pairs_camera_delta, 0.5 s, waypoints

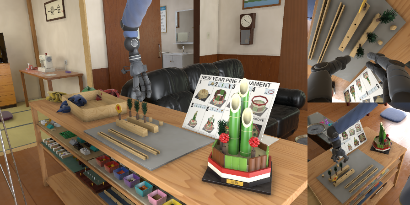R -53 -32 1288, 20 96 19, 33 -25 91, 44, tips 0 -34 176, 15 33 178, -15 32 178. Camera 476, -4 -97 -25

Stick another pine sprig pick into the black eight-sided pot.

position x=+2 y=+38 z=+11 rotation rx=+0.2 ry=+0.1 rz=-0.3 grip=+1 thumb thumb_x=+0 thumb_y=+0 thumb_z=+0 index index_x=+0 index_y=+0 index_z=+0 middle middle_x=+0 middle_y=+1 middle_z=+0
